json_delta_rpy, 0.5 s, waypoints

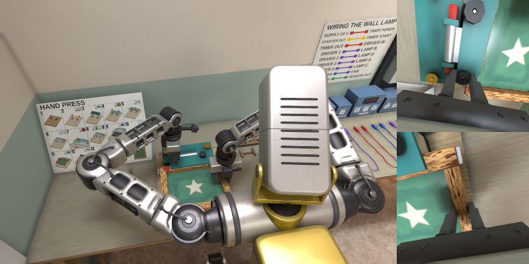R 296 66 64, 0 0 -100, 1 -100 0, 25. L 415 234 95, -1 1 -100, -100 8 1, 27. Base. Camera -217 229 814, 72 -10 -68, -17 -99 -3

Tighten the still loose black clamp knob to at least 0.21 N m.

{"right": {"position": {"x": -0.6, "y": 0.7, "z": -1.0}, "rotation": {"roll": 0.2, "pitch": 0.0, "yaw": -0.2}, "grip": 0.12}, "left": {"position": {"x": 0.9, "y": 1.1, "z": 0.9}, "rotation": {"roll": -0.4, "pitch": -0.3, "yaw": -58.7}, "grip": 0.15}, "base": {"forward": 0.7, "left": 0.0, "turn_left": 0.0}}
